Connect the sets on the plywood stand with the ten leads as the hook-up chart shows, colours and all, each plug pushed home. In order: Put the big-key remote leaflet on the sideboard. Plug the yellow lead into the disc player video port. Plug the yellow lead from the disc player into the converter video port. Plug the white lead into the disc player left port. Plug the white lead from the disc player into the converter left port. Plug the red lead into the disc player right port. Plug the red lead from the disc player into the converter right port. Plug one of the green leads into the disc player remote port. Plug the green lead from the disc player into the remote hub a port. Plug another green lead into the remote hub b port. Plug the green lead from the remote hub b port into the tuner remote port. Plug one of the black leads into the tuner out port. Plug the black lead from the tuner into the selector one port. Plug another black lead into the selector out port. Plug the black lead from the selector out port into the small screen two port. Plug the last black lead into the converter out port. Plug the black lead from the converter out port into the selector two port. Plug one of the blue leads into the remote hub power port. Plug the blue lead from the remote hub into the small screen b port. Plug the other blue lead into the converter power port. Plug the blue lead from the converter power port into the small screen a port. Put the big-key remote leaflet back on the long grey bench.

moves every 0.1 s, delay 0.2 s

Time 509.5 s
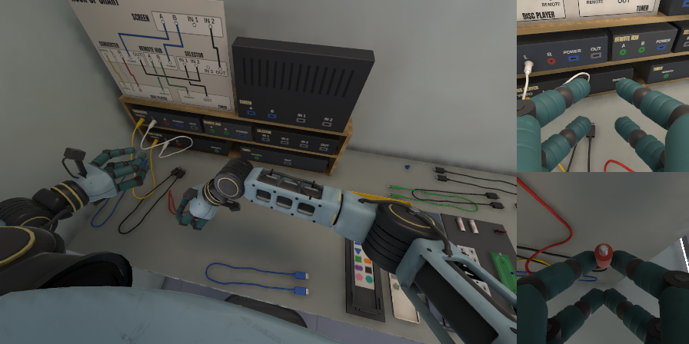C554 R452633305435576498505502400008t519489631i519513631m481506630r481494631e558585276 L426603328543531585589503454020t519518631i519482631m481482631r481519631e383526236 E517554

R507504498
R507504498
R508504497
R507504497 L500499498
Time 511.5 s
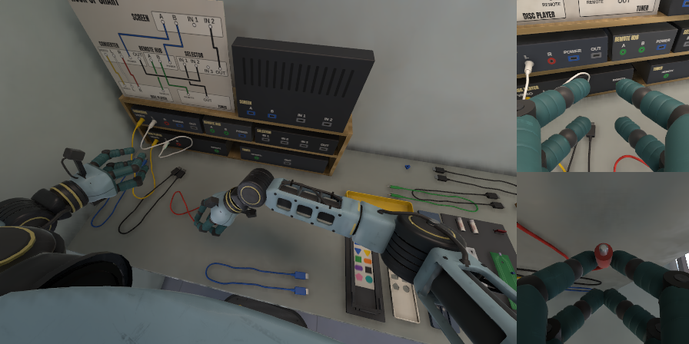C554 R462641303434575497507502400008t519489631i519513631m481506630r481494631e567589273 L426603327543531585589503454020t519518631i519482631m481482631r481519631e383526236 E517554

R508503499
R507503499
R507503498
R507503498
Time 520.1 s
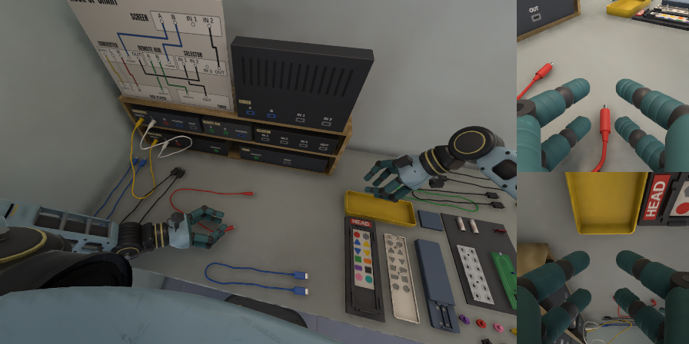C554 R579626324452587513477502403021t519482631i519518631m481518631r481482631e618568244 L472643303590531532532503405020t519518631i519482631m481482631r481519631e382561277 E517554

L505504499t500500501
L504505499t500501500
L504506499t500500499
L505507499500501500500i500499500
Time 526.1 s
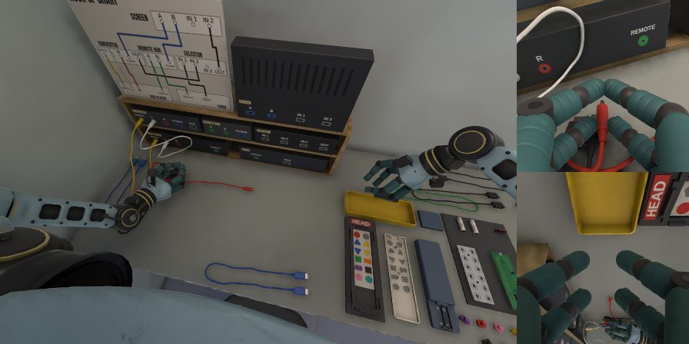C554 R579626324452587513477502403021t519482631i519518631m481518631r481482631e619568244 L434645351537528589588521457000t519507630i519495630m481488631r481512631e383562278 E517554

hold
L499499499500501500500
L499499499500502500500
L498499499499504500500
L498499499499505501500
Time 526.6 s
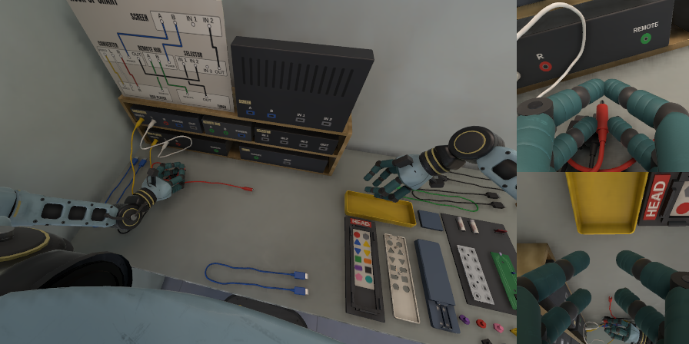C554 R579626324452587513477502403021t519482631i519518631m481518631r481482631e619568244 L433646352537528588587521456000t519507630i519495630m481488631r481511631e383562278 E517554

L498499500499506501500
L498499499499506501500
L499499499499506501500
L500500499499506501500
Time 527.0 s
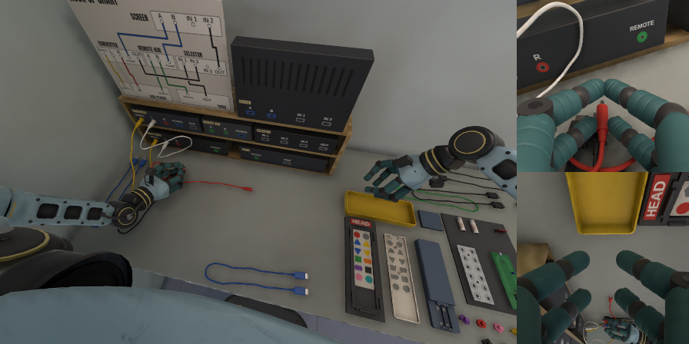C554 R579626324452587513477502403021t519482631i519518631m481518631r481482631e619568244 L433646352542530586585521451000t519507630i519495630m481488631r481511631e383561277 E517554

L500501499
L500502499500502500500
L500502499
hold
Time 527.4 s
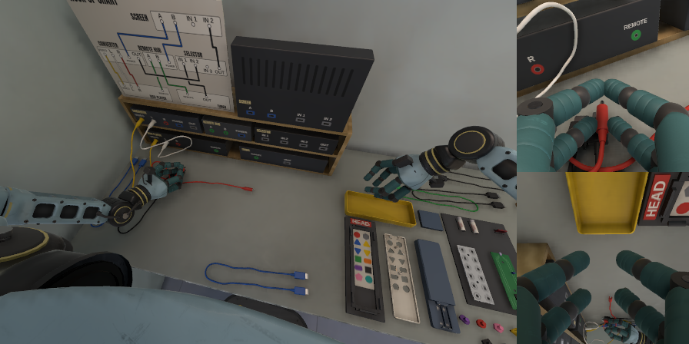C554 R579626324452587513477502403021t519482631i519518631m481518631r481482631e619568244 L432646351546531583582522447000t519507630i519495630m481488631r481511631e382561277 E517554

hold
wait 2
Lt500498499i500503498m500506498r500494498
Lt500503500i500497500m500502499r500498499
Lt500505501i500493501m500499500r500501500
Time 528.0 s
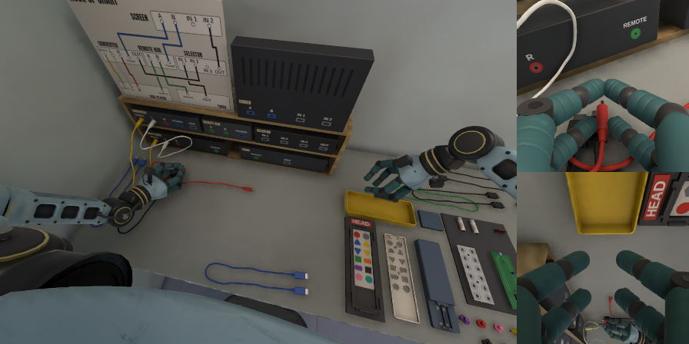C554 R579626324452587513477502403021t519482631i519518631m481518631r481482631e619568244 L432646351546531583582521447000t519507630i519495630m481488631r481511631e383561277 E517554

Lt500505501r500501500
hold
hold
L500501499
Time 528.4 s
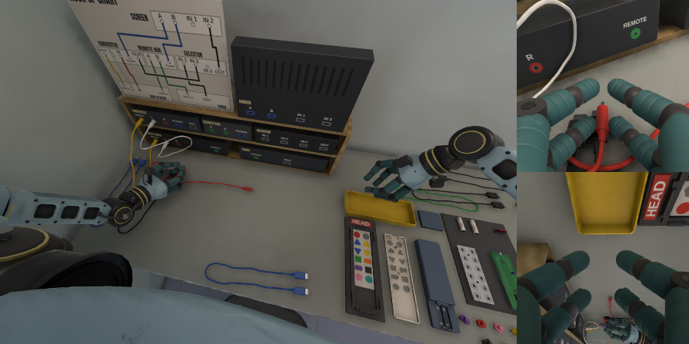C554 R579626324452587513477502403021t519482631i519518631m481518631r481482631e619568244 L432646351546531583582521447007t519512631i519488631m481487631r481513631e383561277 E517554

L500502499
L500502499
L500502499
hold
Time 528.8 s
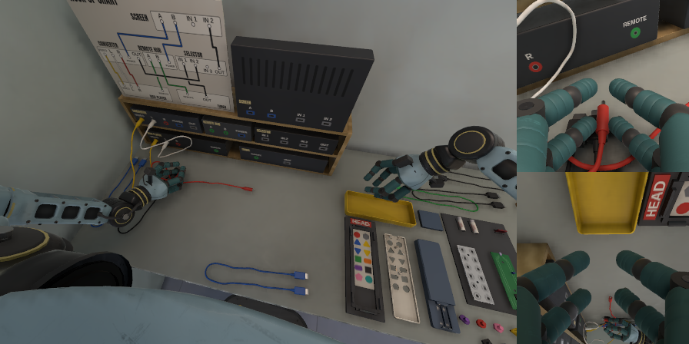C554 R579626324452587513477502403021t519482631i519518631m481518631r481482631e619568244 L432647351546530583582521447009t519513631i519488631m481487631r481513631e383562278 E517554

Lm500501500
hold
hold
L500500499501501499500t500501500i500499500
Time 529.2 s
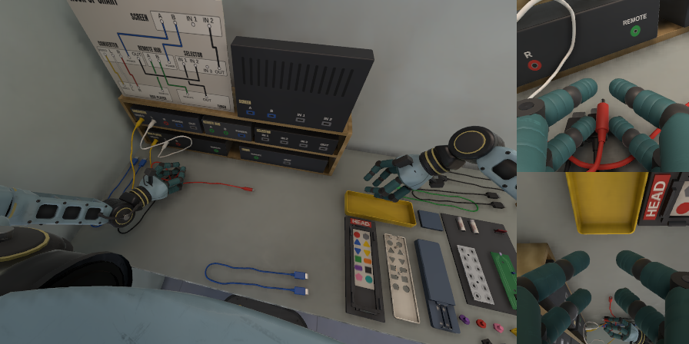C554 R579626324452587513477502403021t519482631i519518631m481518631r481482631e619568244 L432647351546531583582521447009t519513631i519488631m481486631r481513631e383562278 E517554

L499501499502501499500
L499501498503502498500m500500499r500500499
L499501498504502498500t500501500i500499500r500501499
L499501498504502497500
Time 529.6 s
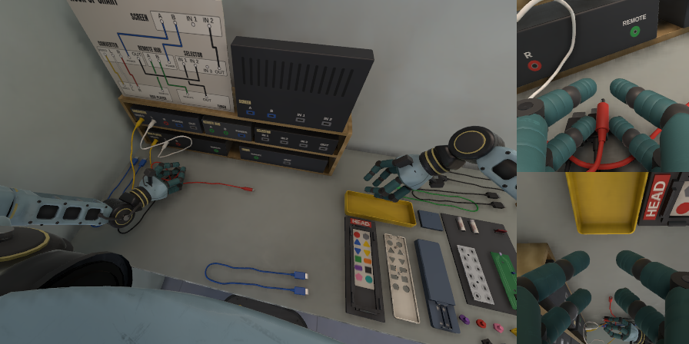C554 R579626324452587513477502403021t519482631i519518631m481518631r481482631e619568244 L432648351547529583582521446010t519513631i519487631m481487631r481513631e383563278 E517554

L499501498504502497500
hold
L500500499r500500501
hold
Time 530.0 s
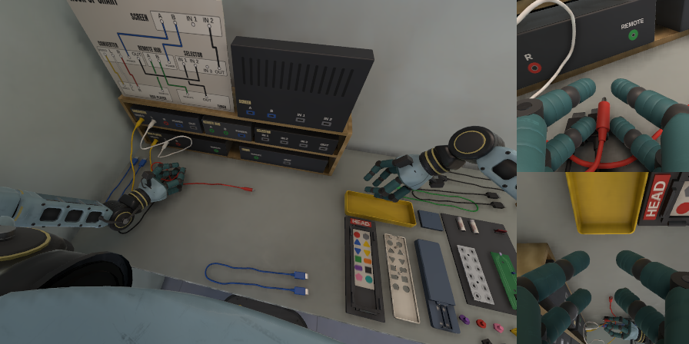C554 R579626324452587513477502403021t519482631i519518631m481518631r481482631e619568244 L432648351550524583581521445012t519514631i519486631m481486631r481514630e384564279 E517554

Lm500499501
hold
hold
hold
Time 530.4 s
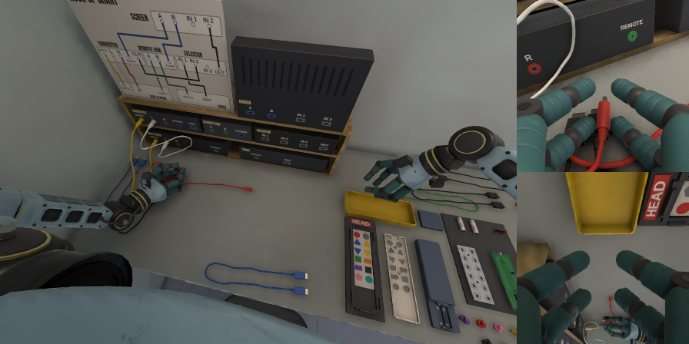C554 R579626324452587513477502403021t519482631i519518631m481518631r481482631e618568244 L432648351550523583581521445012t519514631i519486631m481486631r481514631e384565279 E517554

hold
L500500499501501499500
L499500499503502499500
L499501499504503498500
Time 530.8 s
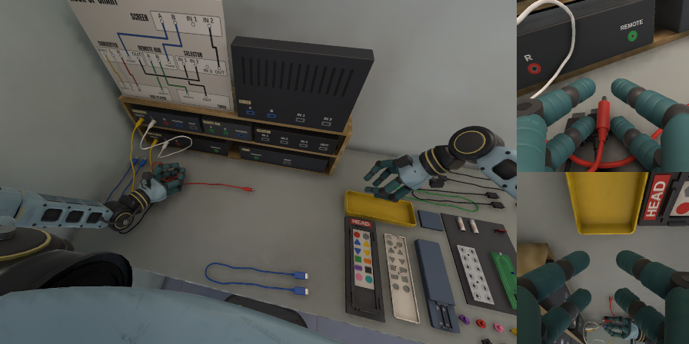C554 R579626324452587513477502403021t519482631i519518631m481518631r481482631e618568244 L432648351550523583581521445012t519514631i519486631m481486631r481514631e384565279 E517554

L499501499504504497500
L499501499504504497500
L500501498504504497500
hold
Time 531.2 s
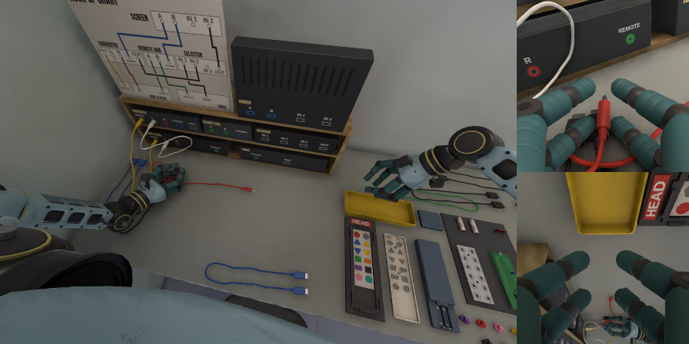C554 R579626324452587513477502403021t519482631i519518631m481518631r481482631e618568245 L432648351554519582580522443012t519514631i519486631m481486631r481514631e385566280 E517554

hold
hold
Lm500501499r500500499
hold
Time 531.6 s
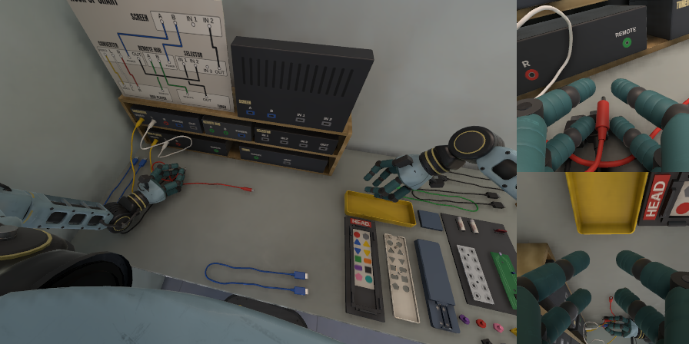C554 R579626324452587513477502403021t519482631i519518631m481518631r481482631e618568245 L432648351556515581578522442012t519514631i519486631m481486631r481514631e386568281 E517554

hold
hold
L500500499
L500499499
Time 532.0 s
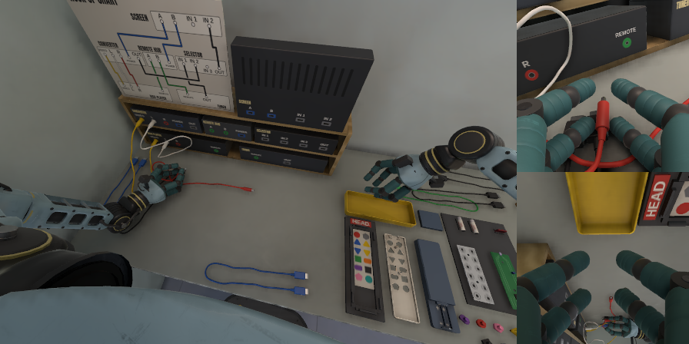C554 R579626324452587513477502403021t519482631i519518631m481518631r481482631e618568245 L432648351556515581578522442012t519514631i519486631m481486631r481514631e386568281 E517554

L500498500m500501500
Lr500501501
L500498500
hold
